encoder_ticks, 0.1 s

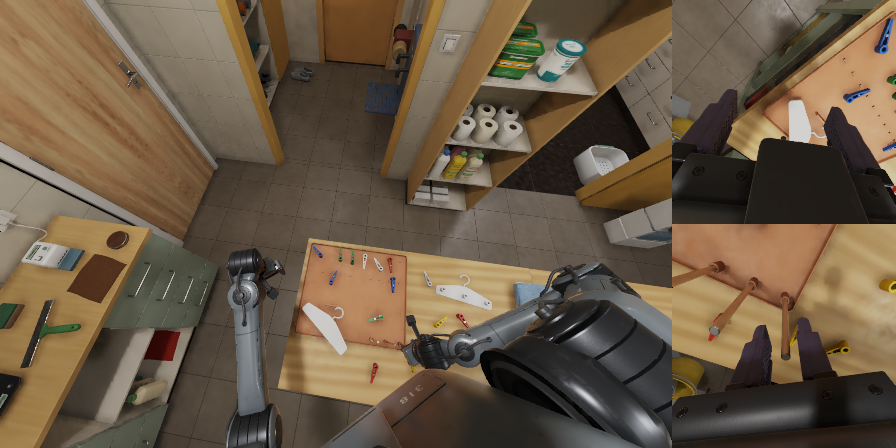R joints -13 57 -81 118 11 -60 -101, 20 -216 155, 0 0 -100, -6 -100 0, 30. L joints 8 -3 -19 92 -1 -100 21, 453 96 266, 0 0 -100, 0 -100 0, 94. Torso joints 772. Base. Camera 211 -30 1042, 35 -21 -91, -51 -86 0
1905,2695,1123,3394,2173,1363,900,30,2134,2015,1828,3094,2031,910,2287,94,772,0,0,2048

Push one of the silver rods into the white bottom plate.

1905,2697,1122,3396,2174,1362,899,0,2134,2015,1828,3094,2031,910,2287,94,771,0,0,2048
